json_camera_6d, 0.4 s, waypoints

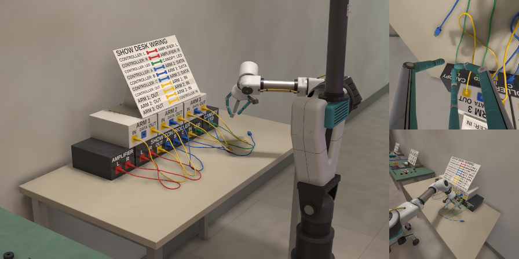R 173 -73 2525, -19 57 80, -93 15 -33, 20, tips 0 -35 199, 6 3 200, -6 3 200. Base. Camera 940, 1 -94 -35
{"arm": {"position": [0.173, -0.073, 2.525], "rotation": [0.311, 0.805, -0.504, -0.932, 0.154, -0.329], "gripper": 0.020, "thumb": [0.000, -0.035, 0.199], "index": [0.006, 0.003, 0.200], "middle": [-0.006, 0.003, 0.200]}, "base": [0.000, 0.000, 0.000]}

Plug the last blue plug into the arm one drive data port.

{"arm": {"position": [0.239, -0.034, 2.585], "rotation": [0.086, 0.833, -0.547, -0.994, 0.036, -0.102], "gripper": 0.019, "thumb": [0.000, -0.035, 0.200], "index": [0.005, 0.003, 0.200], "middle": [-0.005, 0.004, 0.199]}, "base": [0.000, 0.000, 0.000]}
